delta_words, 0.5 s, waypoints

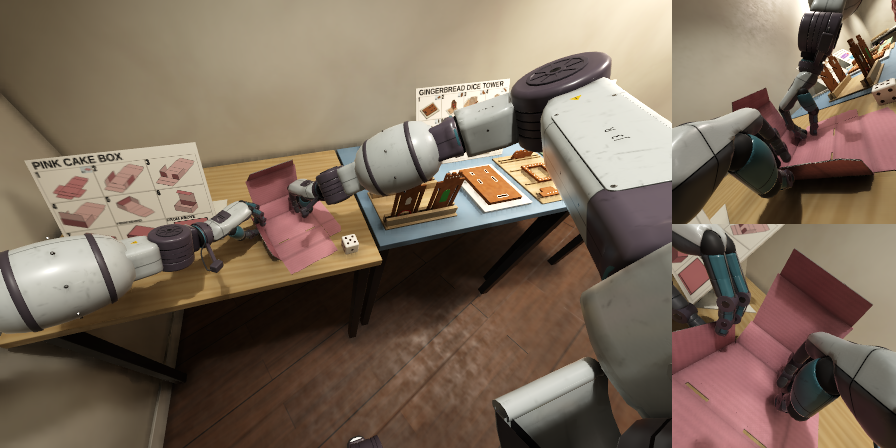R -120 617 591, -12 99 13, -65 -17 74, 10, tips 21 43 153, 30 73 154, 6 73 155. L -247 586 491, 23 87 43, -41 49 -77, 14, tips 22 -41 153, 30 -75 154, 6 -76 155. Base. Camera 642, 0 76 65, 100 0 0

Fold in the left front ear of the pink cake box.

R right 1 down 11 tipaway 0 open 9t500491503i500500500m500500500 L right 56 down 15 near 66 ccw 3 tipright 1 open 1t500501500i500501500m500500500 B500500500
